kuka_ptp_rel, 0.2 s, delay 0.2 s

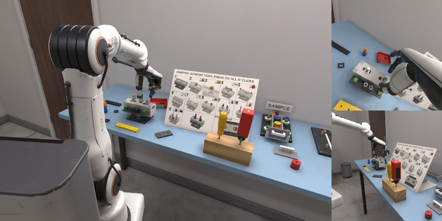R joints 4 -2 109 -22 42 14, 633 -43 960, 4 6 -100, 94 -34 1, 89, tips 22 28 177, 33 176 163, 5 101 178, -14 58 94, -30 56 85. Torso joints 357. Base. Camera -353 -218 1391, 89 6 -46, 8 -100 2

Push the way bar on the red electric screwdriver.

PTP_REL {A1 4.14, A2 -3.00, A3 0.56, A4 4.71, A5 5.42, A6 -11.11}
GRIP(90.0)
SET_index({index_x -0.3, index_y 0.9, index_z -0.3})
